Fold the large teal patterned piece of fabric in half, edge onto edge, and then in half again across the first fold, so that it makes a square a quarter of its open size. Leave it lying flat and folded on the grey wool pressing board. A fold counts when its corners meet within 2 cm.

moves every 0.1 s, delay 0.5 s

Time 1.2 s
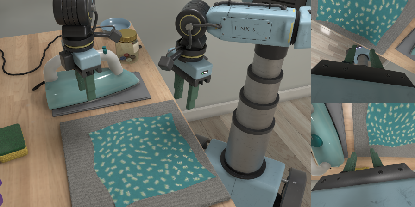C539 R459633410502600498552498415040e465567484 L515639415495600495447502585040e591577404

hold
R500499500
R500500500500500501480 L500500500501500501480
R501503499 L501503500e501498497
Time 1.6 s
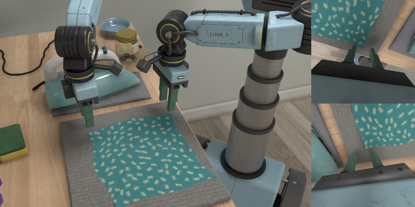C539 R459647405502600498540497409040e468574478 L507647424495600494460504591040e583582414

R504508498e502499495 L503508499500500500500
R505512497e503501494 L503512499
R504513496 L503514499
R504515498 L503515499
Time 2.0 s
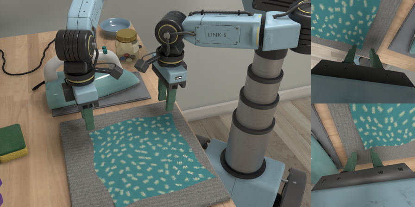C539 R459647405501600497540497408040e468574479 L507647424495600494460503592036e583582413

R501513499 L501513499
R500510501 L500510500
hold
hold
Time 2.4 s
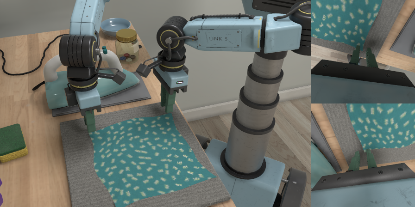C539 R460652404501600498540497408020e469575477 L508652424495600495460503592020e583583413

R500503500 L500502500
R501502499500500499490 L500502499500500500490
R501501497 L501502497
R502501495500500500484 L502502495500500500485
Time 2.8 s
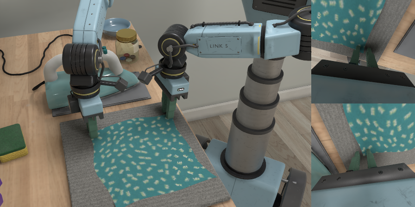C539 R461655404501600497540497408020e469577476 L509655423495600494460503592020e584585413

R502502495 L502502494
R503503496 L502502495
hold
hold
hold
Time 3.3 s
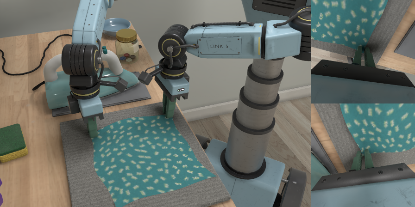C539 R461654403501600497540497408001e470577475 L509655422494600494460503592000e584585412

L500496498
L500491499500500499528
L498491505
L496497509499500500500
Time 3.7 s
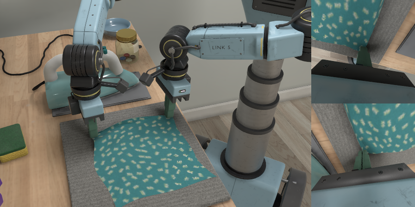C539 R462654402501600497540497408001e470577474 L510655422494600495460503592000e585585412

L497502506
L499506501
L500508500
L499508500
L499505500
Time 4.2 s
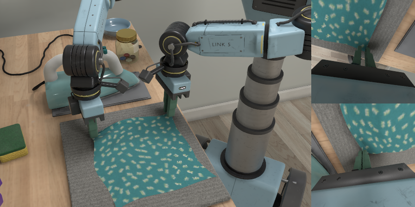C539 R462654402501600497540497408001e470577474 L509652423495600494460503592026e584584412

hold
L500502499
hold
hold
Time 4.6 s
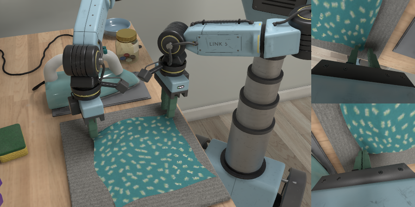C539 R462654402501600497540497408001e470577474 L509654424495600494460504592028e583586413

hold
L500503498499500499491
L501503496
L502503493499499500488
L503502492
L503502493500500500491
L503502494
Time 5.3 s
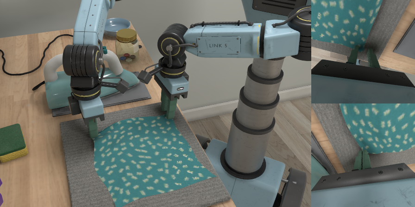C539 R462654402501600497540497408001e470577474 L509655424495600494460503592028e583586414

L502502496
hold
L501502497
hold
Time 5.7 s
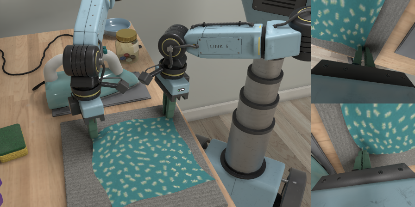C539 R462654402501600497540497408001e471577474 L509655422495600493460504591003e584586412

hold
hold
hold
hold
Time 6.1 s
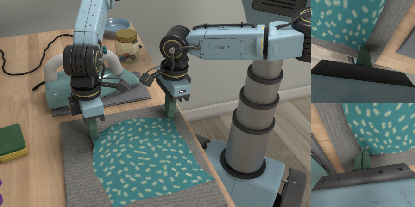C539 R462654402501600497540497408001e471577474 L510655421495600494460504591000e585586412

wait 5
L500496499
L500491500499500499536
L497493505
L494497511499500500500
L496501509
L499505503
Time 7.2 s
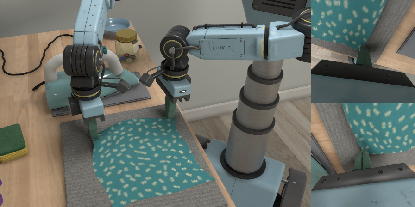C539 R462654402501600497540497408001e470577474 L510654421495600494460504591000e585585411

L500508500
L500508500
L499505500
Le499498501
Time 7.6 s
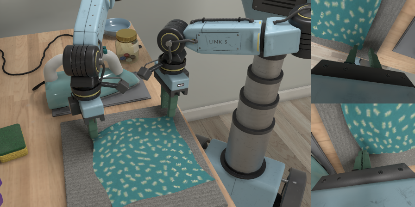C539 R462654402501600497540496408001e471577474 L508652424495600492460505591036e583584413

hold
hold
L500503499
L500504498500500500488
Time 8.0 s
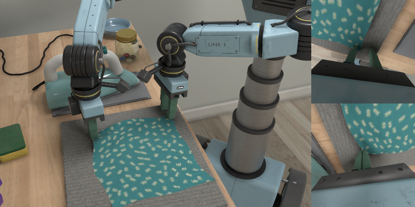C539 R462654402501600497540497408001e470577474 L509655424495600492460505591036e583586414

L501504496
L503504492499499499484
L504503492
L503503492499500500488
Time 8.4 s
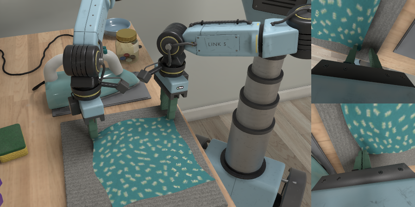C539 R462654402501600497540497408001e471577474 L509655424495600493460505591036e583585414

L503503492
L502503493
L501502495
L501502497
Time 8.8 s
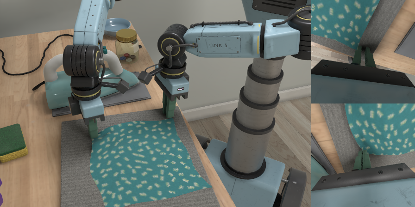C539 R462654402501600497540496408001e471577474 L509655422496600493460505591012e584585413

hold
hold
L498502503
L496502510
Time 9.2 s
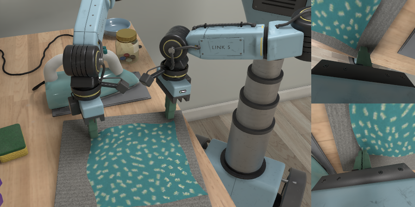C539 R462654402501600497540496408001e471577474 L510655421495600493460505592000e585585412

L492502518501500500500
L491502518
L493502515501500500500
L496500512501500501520
L498491507
L499482499500500500528
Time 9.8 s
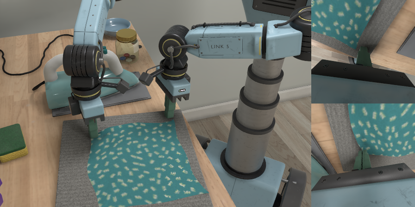C539 R462654402501600497540497408001e470577474 L509655423495600492460505591000e583586414

L498482489500500501500
L496488484
L497495488500500501500e501494497
L498498496
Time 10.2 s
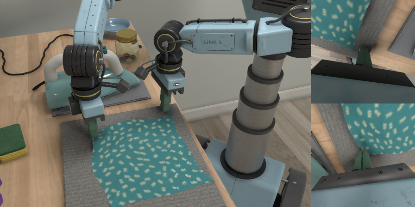C539 R462654402501600497540497408001e470577474 L506654430495600494460504592013e581585417

hold
hold
L503505495499500504486
L505509492497500507500
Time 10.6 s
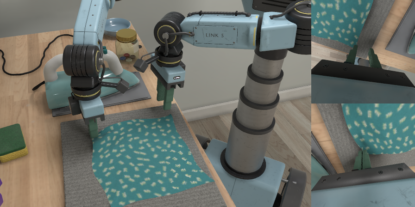C539 R462654402501600497540497408001e470577474 L505648425494600494460503591034e582582415

L507511491497500507500
L505512493498500506500
L503513495
L501511498499500501500
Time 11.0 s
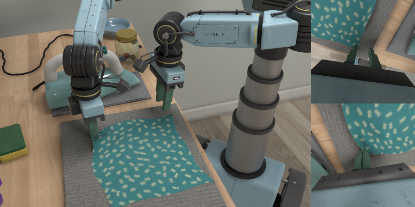C539 R462654402501600497540497408001e471577474 L505648425492599493460503591034e583582413

L499506500
L499502500
hold
hold
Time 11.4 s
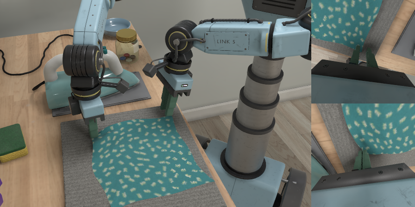C539 R462654402501600497540497408001e470577474 L508653421483598489459503591020e588584408

L500502499
L500502499501500500493
L501502497
L501502496500500500492
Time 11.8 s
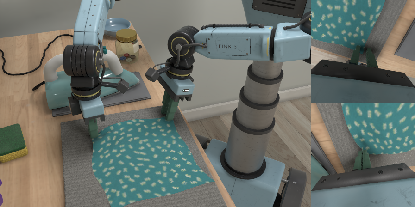C539 R462654402501600497540497408001e471577474 L508654421482598488459503591020e588585408

L501502496
L501502496500500500495
L501502496
L501502497
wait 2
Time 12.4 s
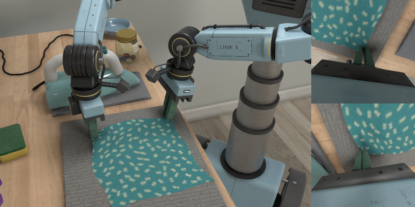C539 R462654402501600497540497408001e470577474 L508654420482598489459503591007e589585407

hold
R501495504 L503494503
R503487508 L505486507
R504478509 L504478509
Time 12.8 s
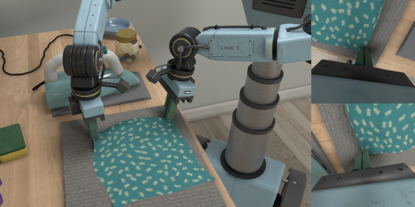C539 R462654402501600497540497408001e470577474 L509654419482598489459503591001e589585406

R504474508501500500500 L504474509501500500500e501483496
R503468504 L503469505
R502463500501500500500 L501463502501500500500
R502458499 L500458502501501500500
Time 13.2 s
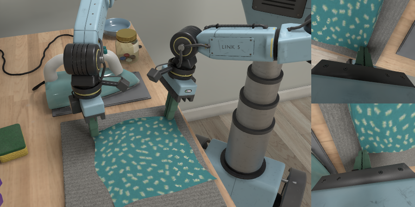C539 R462652403501600497540497408001e469575476 L510652420482598489459503591001e590583405

R502456498502500501500 L501457502501501500500
R502461498 L501462501
R502471498 L500471500501500500500e501483500
R500485499 L499484500
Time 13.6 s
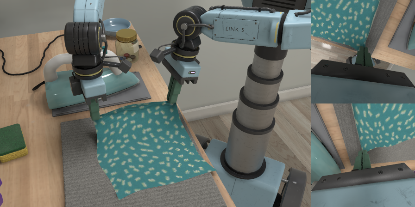C539 R464638405501600498540498408001e467569480 L511638423481598490459502591001e591575404

R499495499 L500495500
hold
hold
hold
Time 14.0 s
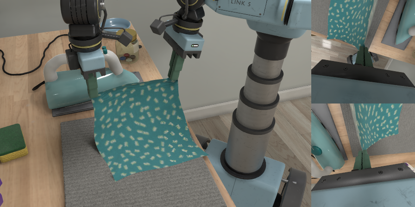C539 R465621405500600500540500408001e468561479 L511621423481598492460500592001e592567403

hold
R505514490499500503500 L506515487
R511528479498500506500 L512529474
R515537470497500507500 L516538465501500499500
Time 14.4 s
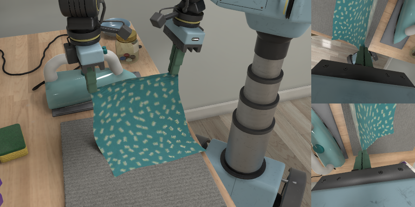C539 R464620404500600500540500408001e468561479 L511620423481598492460500592001e592566403

R516538468497500508500 L517539464
R516537469497500508500 L517538465500500499500
R515533468497500506500 L516534467500500499500e518515489
R514530469497500505500e525516471 L514530469e513512492
R514526471497500505500 L513526471500500499500
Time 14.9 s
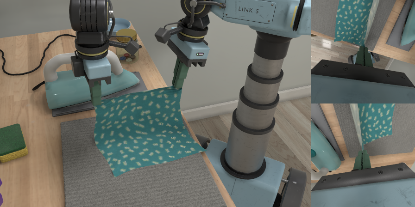C539 R468630397493600497540500408001e472565472 L516630414482598492460500592001e597572398

R512520474498500504500 L512520475
R510516479499500503500 L510516479
R506509486 L505509486
R503504493499499500512 L503504493500500500512
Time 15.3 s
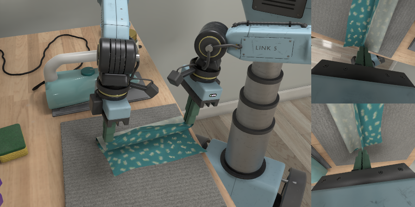C539 R476646383484598493540501408001e482573459 L523646400483598493460500592001e605580393

R501501495 L502500495
R502500494500500500524 L502499494500500500519
R504499493 L502499493
R503499494 L503499493
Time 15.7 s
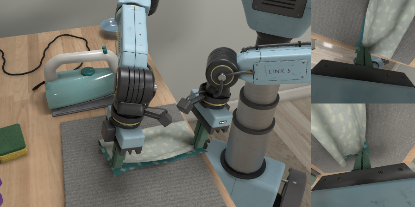C539 R480653374479597492540501408001e493579451 L527653391484598493460500592001e609584392

R501499497
hold
hold
hold
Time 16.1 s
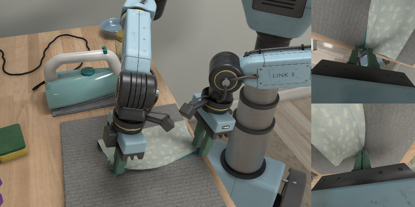C539 R481653371479597491540500408001e496580448 L528653388484598493460500592026e611584391

hold
hold
R502489502498504499500 L500489500500502499500
R506478505496508498519 L500478501499506499518
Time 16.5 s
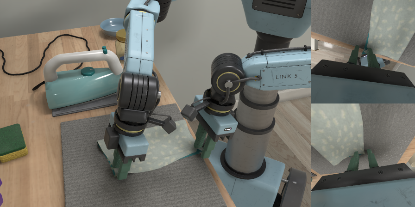C539 R482653371479597491540500408025e497580448 L529653387484598493460500592026e611584391

R510477510494514495500 L500479502498511499500
R514484514491521492500 L501488502498514498500
R517488518488529490500 L501492501498519497500
R521490522487536487500 L501494503497524497500e498492500
R525491526486541483500 L502495504497527497500e498492500
R527492528486543481500 L502496504497529497500
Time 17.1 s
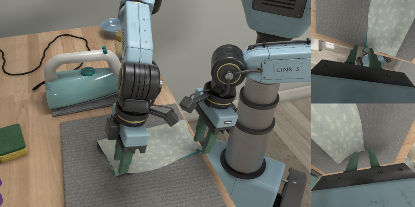C539 R484646373482598488528494404044e490574452 L529646387484598493469502595044e611580390

R527494528488541480500 L501498503497530497500
R527496528491537481500 L501499503497530497500
R527499527494530483500e487501523 L501499503497529497500
R526501526496523485500e489502521 L501500503497528497500
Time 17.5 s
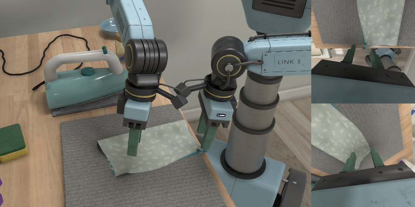C539 R493641383491597477475475407044e477569465 L529643389486599494503506600044e611577390

R525504525497516488500e491505518 L501501503497527497500
R524506525498511490500e493507515 L501502503497527497500
R524508524499509492500e494507512 L502503502498526497500
R522508523500507493500 L502503502498525498500
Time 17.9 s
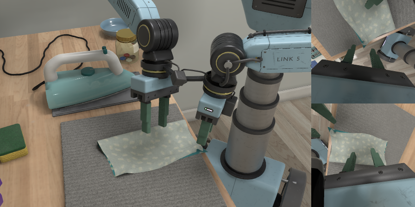C539 R504638395501594465424478439044e468569478 L530643390488599496547509588044e610577391

R519509520501505494500 L501503502499521498500
R514507515500504496500 L500503502499516499500
R508504508500502498500 L500502501499509499500
hold
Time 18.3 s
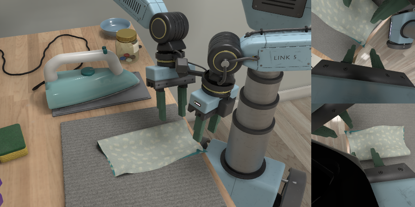C539 R514640407508592461411489457044e465572485 L530643391491600496578509561044e609577391

hold
hold
R500507500500500500478 L499507499500500501484
R502515499 L499515498e499505501
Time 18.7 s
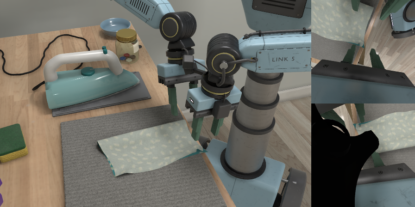C539 R521643414511591461408495462044e464575487 L531645392492600496591508540044e609577391

R502520499 L500519497500500501500
R502519499 L499518498
R501517500 L500517499
R500513500 L500513500
R500508500 L500507500
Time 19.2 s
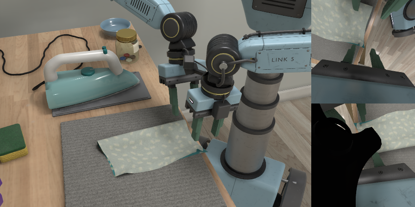C539 R521645414511591461408495462033e464576486 L531647392492600496591509540034e608579392

hold
R500503500
hold
L500501500
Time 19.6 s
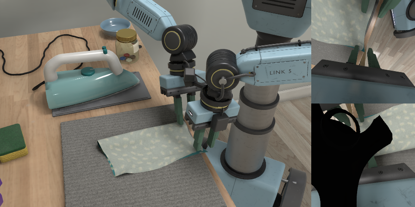C539 R522653413511591461408495462022e465580485 L531654391491600496591510540028e608582392

L500503500
L500504500
R500502500 L500504500500500500500
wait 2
R499502500 L499503500
R498502499500499499492 L498502499500500500491
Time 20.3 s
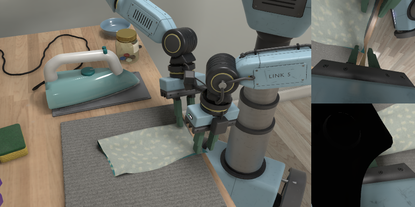C539 R522653413511591460408495462022e465580485 L531655391491599496591510540028e608583392

R497502499 L497502499
R497502499501500500492 L496502498501500499490
R496502499 L495502498
R495502499 L495502498500500500495
R494502498500500500495 L495502498500500500495
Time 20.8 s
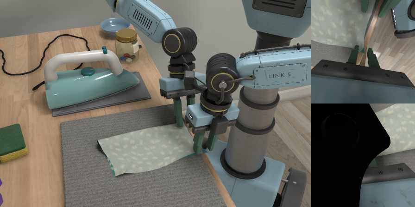C539 R521653413512591460408495462016e465580486 L530655391490599496591511540020e608583392

L496502498
L497502498
R497502500
L498502499499500500490
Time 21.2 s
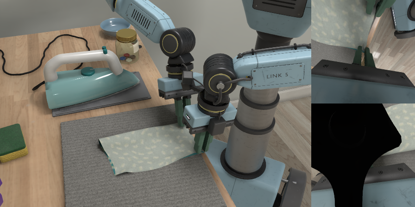C539 R520653412512591461408495461007e465580486 L529655390491599496591510540006e606583393

hold
hold
hold
hold
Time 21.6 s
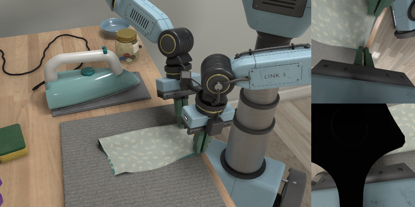C539 R519653412512591460408495461001e465580486 L528655390491600497591510540006e605583394

R502500501500501500500 L503500501
R505498502499501499500 L506498502
R505499503498500499500e499499502 L506498501
R504500502 L504498501
R502499501498500500500
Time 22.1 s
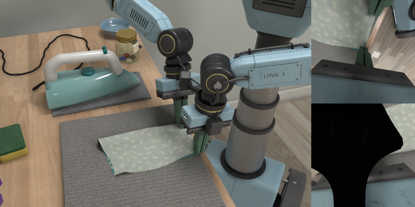C539 R519653412512591460408496461001e465580486 L528655390491599496591510539002e605583394

L501499500500499500520
R500500500499500499500 L504496502
L508492503500500501526
R500501500 L506487504498500506500
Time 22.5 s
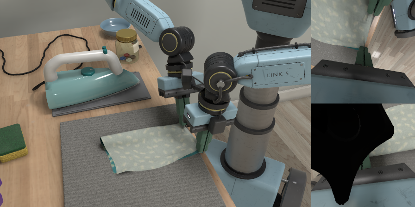C539 R521653413513590459408496462001e464580487 L530654391491599496591510539002e607583392

L502484504496500511504e519488489
R500501500 L497489507495500512500
L494497509495500511500
L495501507497500507500
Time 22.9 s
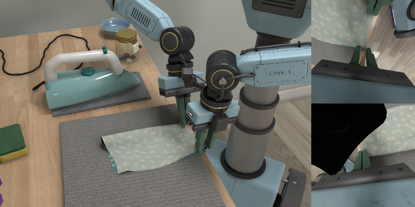C539 R521653413514589457408496462001e464580488 L532652391490599496591511540030e610581391

hold
hold
hold
L500506499500501500497
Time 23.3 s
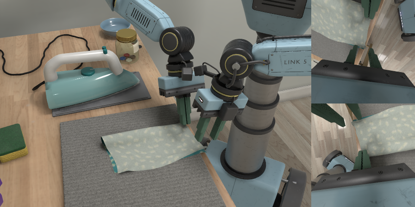C539 R521653413514589457408496462001e464581488 L531648394474596488588529539034e617578388

L500513498500501500497
L500516498
L500515498
L500513499
L499510499
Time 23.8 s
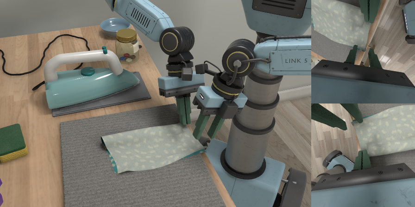C539 R521653413514589457408496462001e464581488 L530648395472595487587531538033e617579388

L498506499
L498503498
L497503497
L496501496
